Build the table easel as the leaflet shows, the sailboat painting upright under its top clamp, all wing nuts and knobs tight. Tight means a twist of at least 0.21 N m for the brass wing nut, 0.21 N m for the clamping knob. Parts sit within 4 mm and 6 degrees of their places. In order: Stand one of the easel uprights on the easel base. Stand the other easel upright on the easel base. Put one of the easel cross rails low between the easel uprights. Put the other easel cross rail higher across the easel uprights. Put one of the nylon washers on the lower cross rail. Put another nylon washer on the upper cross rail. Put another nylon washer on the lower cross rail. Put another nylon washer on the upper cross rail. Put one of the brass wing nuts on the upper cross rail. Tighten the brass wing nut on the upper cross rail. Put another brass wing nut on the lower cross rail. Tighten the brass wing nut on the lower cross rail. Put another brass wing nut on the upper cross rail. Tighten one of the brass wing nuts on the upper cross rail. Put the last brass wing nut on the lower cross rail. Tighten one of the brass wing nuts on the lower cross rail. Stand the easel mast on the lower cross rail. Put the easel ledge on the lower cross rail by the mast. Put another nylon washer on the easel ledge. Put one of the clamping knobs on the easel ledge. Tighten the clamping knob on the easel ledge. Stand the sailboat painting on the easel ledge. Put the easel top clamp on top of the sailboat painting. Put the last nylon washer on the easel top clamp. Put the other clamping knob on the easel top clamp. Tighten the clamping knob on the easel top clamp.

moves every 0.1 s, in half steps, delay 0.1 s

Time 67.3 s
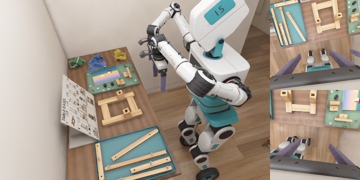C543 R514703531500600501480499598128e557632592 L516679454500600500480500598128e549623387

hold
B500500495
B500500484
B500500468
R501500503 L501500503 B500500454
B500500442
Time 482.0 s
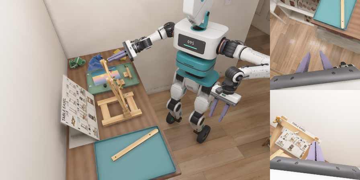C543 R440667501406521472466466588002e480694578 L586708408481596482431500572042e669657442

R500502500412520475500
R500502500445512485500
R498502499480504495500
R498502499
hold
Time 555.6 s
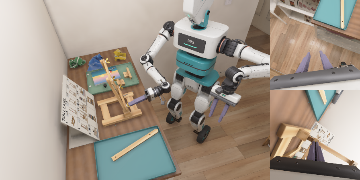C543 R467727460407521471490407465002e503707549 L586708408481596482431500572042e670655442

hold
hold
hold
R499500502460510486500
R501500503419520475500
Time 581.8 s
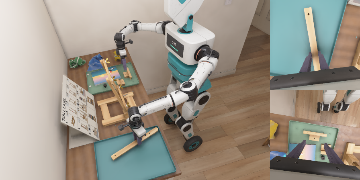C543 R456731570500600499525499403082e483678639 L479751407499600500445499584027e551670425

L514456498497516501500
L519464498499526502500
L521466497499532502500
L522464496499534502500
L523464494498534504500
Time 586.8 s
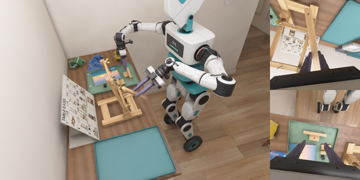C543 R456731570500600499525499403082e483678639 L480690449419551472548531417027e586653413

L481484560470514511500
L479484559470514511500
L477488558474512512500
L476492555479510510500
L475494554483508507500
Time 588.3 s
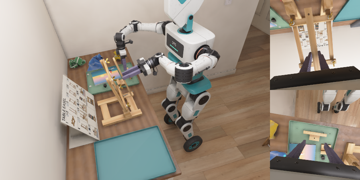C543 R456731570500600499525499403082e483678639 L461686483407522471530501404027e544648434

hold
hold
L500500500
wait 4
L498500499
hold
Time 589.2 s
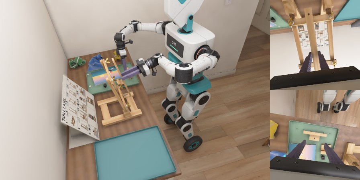C543 R456731570500600499525499403082e483678639 L460686483407522471529501404027e545649434

L496500498498500499500
L496500498498498499500
L496500498
hold
hold
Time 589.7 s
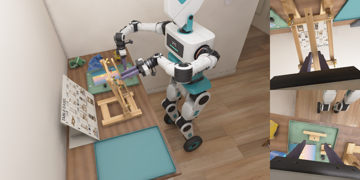C543 R456731570500600499525499403082e483678639 L459686482407523470530500405027e544648435

L500500500
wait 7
L500500500501500498500
L498500499
L499502497
L500504496
hold
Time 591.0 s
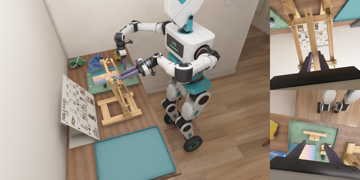C543 R456731570500600499525499403082e483678639 L459686482407523470530500405027e544648435

L496500498
L496500498
L496502498
L496502498
hold
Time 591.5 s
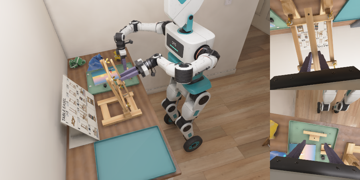C543 R456731570500600499525499403082e483678639 L458687481407524471530500405027e545649434

L496500498
hold
hold
hold
hold
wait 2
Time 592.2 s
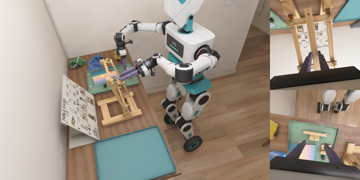C543 R456731570500600499525499403082e483678639 L458687481408524471530500405027e545649434

hold
hold
L499500502
hold
L497500501
L496502500
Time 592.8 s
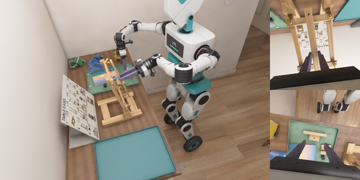C543 R456731570500600499525499403082e483678639 L457687481407523470530500405027e544649434

L494502499
L492500498
L494500499
hold
L500500500
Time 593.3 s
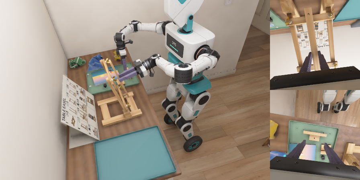C543 R456731570500600499525499403082e483678639 L456687481407523470530500405027e544649435

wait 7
L498500499
L496500498
L495500497
L490500497
L488500496
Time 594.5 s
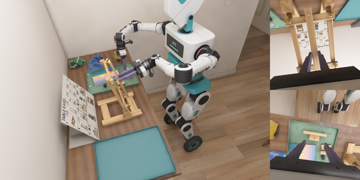C543 R456731570500600499525499403082e483678639 L455687481407523471530500405027e544649434

L488502496
L487504498499502502500
L487504500
L487504498
L489504499
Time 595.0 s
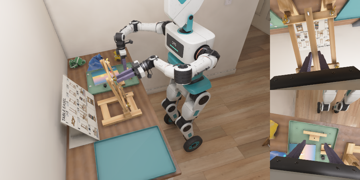C543 R456731570500600499525499403082e483678639 L451688480407523471530500405027e544650435

L492502498
L494500499
L495500497
hold
hold
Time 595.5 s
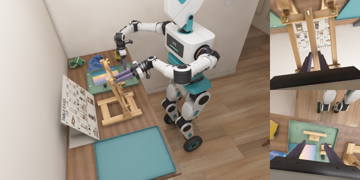C543 R456731570500600499525499403082e483678639 L449689479407523471530500405027e543651435

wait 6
L498500499
L496500498
hold
L498500499502500501519
hold
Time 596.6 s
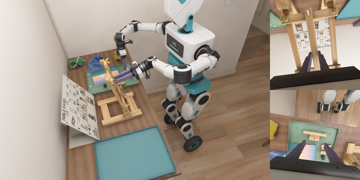C543 R456731570500600499525499403082e483678639 L449689479407523471530500404027e543651435

hold
hold
hold
hold
hold
hold
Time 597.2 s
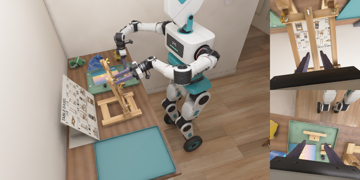C543 R456731570500600499525499403082e483678639 L449689479407523471530501404046e543651434

L507500504
L515498505
L524496505503498499500
L532498503506496496500
L538500497515496492500
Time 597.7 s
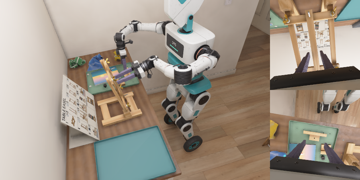C543 R456731570500600499525499403082e483678639 L453689480407524471530502405046e544651434

L539502489523494489500
L538508483529490488500
L536512482531488487500
L535514480533488488500e533500474
L533514479533488488500
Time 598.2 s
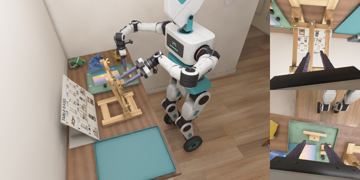C543 R456731570500600499525499403082e483678639 L463690476413540472539521410046e550651429

L531516475530484489500
L530522472530482489500
R500502500 L528524472530480490500
R501504498 L526524471528478489500
R500506500 L527526473528476489500
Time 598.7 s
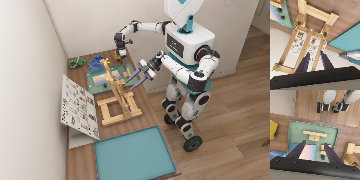C543 R456731570500600499525499403082e483678639 L472696469422556473555541427046e559653423

R500508500 L527528473527476491500
R499510502 L527526473527478491500
R501512503 L527526473528478489500
R502512501 L524526474530476490500
R500512500 L526526475529476492500
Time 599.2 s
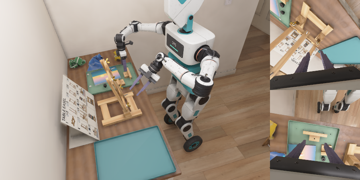C543 R456734570500600499525499403082e483679640 L479703462433570474572552454046e565657419

R500514500 L529524474527478491500
R500516500 L531522473527478491500
R499516502 L528522476527476491500
R497514501 L526526480528476489503
R497514501 L526524480525476490500
